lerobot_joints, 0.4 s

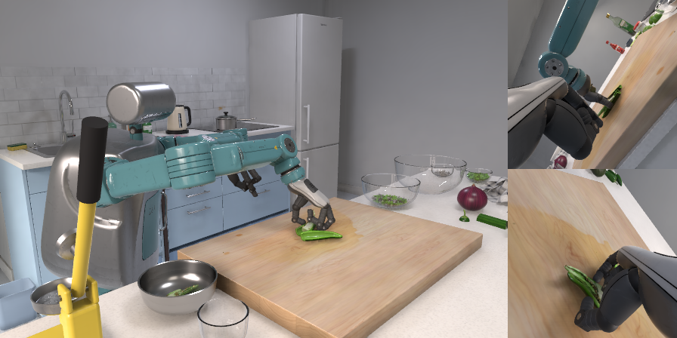R joints 124 36 -105 90 76 -81 80, 627 -211 41, -11 6 -99, 90 -42 -13, 17, tips 17 24 106, 17 69 108, 7 43 68. L joints 109 13 -84 125 29 -78 65, 481 -102 109, 55 -18 -82, -53 68 -51, 0, tips 21 -44 80, 18 -47 124, 6 -44 74. Torso joints 183. Camera 504 -1213 431, -2 97 -22, 100 2 -1
{"right_j1.pos": 123.7, "right_j2.pos": 36.0, "right_j3.pos": -104.6, "right_j4.pos": 90.3, "right_j5.pos": 76.4, "right_j6.pos": -80.9, "right_j7.pos": 80.1, "right_grip.pos": 17, "right_thumb_x.pos": 16.8, "right_thumb_y.pos": 24.5, "right_thumb_z.pos": 106.0, "right_index_x.pos": 16.9, "right_index_y.pos": 69.3, "right_index_z.pos": 108.3, "right_middle_x.pos": 6.7, "right_middle_y.pos": 43.1, "right_middle_z.pos": 67.9, "left_j1.pos": 108.7, "left_j2.pos": 13.4, "left_j3.pos": -83.9, "left_j4.pos": 125.2, "left_j5.pos": 29.1, "left_j6.pos": -78.4, "left_j7.pos": 64.9, "left_grip.pos": 0, "left_thumb_x.pos": 20.9, "left_thumb_y.pos": -44.4, "left_thumb_z.pos": 80.1, "left_index_x.pos": 17.6, "left_index_y.pos": -47.0, "left_index_z.pos": 124.3, "left_middle_x.pos": 6.3, "left_middle_y.pos": -43.5, "left_middle_z.pos": 74.4, "t1.pos": 183.5}

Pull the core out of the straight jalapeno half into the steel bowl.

{"right_j1.pos": 122.4, "right_j2.pos": 41.4, "right_j3.pos": -100.8, "right_j4.pos": 93.5, "right_j5.pos": 77.1, "right_j6.pos": -74.3, "right_j7.pos": 80.7, "right_grip.pos": 17, "right_thumb_x.pos": 16.8, "right_thumb_y.pos": 24.8, "right_thumb_z.pos": 105.8, "right_index_x.pos": 16.9, "right_index_y.pos": 69.3, "right_index_z.pos": 107.3, "right_middle_x.pos": 6.2, "right_middle_y.pos": 43.7, "right_middle_z.pos": 73.2, "left_j1.pos": 108.7, "left_j2.pos": 13.4, "left_j3.pos": -83.9, "left_j4.pos": 125.1, "left_j5.pos": 29.1, "left_j6.pos": -78.4, "left_j7.pos": 64.8, "left_grip.pos": 0, "left_thumb_x.pos": 20.9, "left_thumb_y.pos": -44.5, "left_thumb_z.pos": 80.2, "left_index_x.pos": 16.9, "left_index_y.pos": -48.4, "left_index_z.pos": 125.0, "left_middle_x.pos": 6.3, "left_middle_y.pos": -43.5, "left_middle_z.pos": 74.3, "t1.pos": 183.5}
